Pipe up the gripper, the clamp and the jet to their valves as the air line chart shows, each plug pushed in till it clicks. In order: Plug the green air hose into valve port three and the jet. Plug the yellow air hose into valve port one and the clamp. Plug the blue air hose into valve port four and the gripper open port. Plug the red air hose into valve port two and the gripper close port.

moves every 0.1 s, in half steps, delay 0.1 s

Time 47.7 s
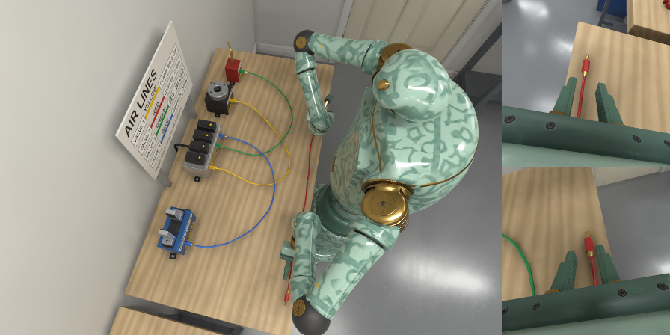C565 R564775444516568571597500478031e542700465 L523772270480568429404500527031e527701246

R506504513499502502494 L495506478500498500494
R511510526 L489514457
R514520530498502499500 L486524444500498500500
R513524525498502499500 L486528444500498500500
R506524516500502500500 L489530457
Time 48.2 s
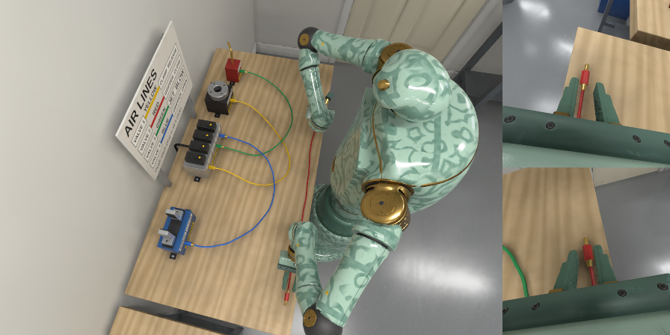C565 R566779449518569570597500476025e547702471 L521777260481567428403500525025e535699239

R503518507 L493530474
R501514503 L498524489
R500510500 L499516497
R500506500
hold
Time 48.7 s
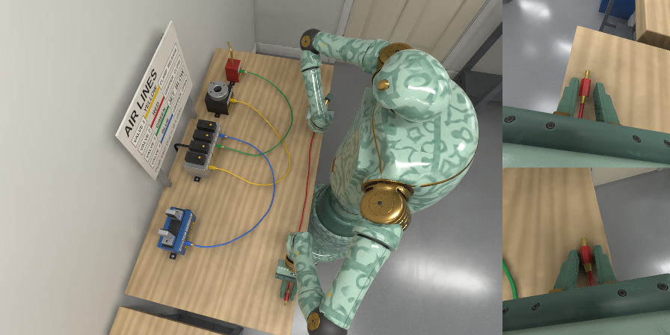C565 R566782450518569570597500475025e548705471 L520782256481567428403500525025e535700239

L502500501
hold
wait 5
R500500500500500500476 L500498500500500500476
hold
hold
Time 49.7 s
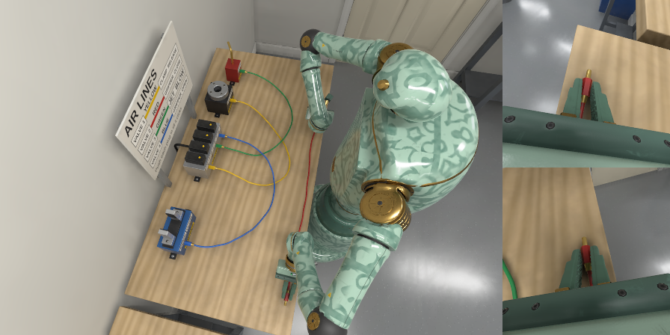C565 R566782450518569570597500475014e548705471 L520782256481567429403500525014e535700239

hold
R492490502e505496508 L492490505
R473474504 L477474509
R452456505500498500500 L460456514500504500500
R432444502500490500500 L446448520500512500500
R421440497500480500500 L439448525499524502500
